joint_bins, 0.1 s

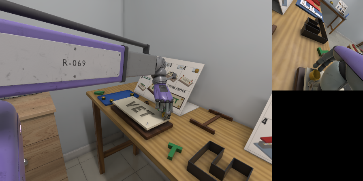R joints -20 81 197 -25 -108 136, 639 120 68, 0 -1 -100, -47 -88 1, 31, tips 15 25 122, 24 70 123, 6 71 123, -8 30 73, -18 31 66. Torso joints 701. Base. Camera 186 -230 391, 59 73 -36, 78 -62 2

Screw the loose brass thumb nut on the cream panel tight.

125 127 110 117 150 95 86 128 128 128 128 128 128 128 128 128 128 128 128 128 128 129 128 128 128 128
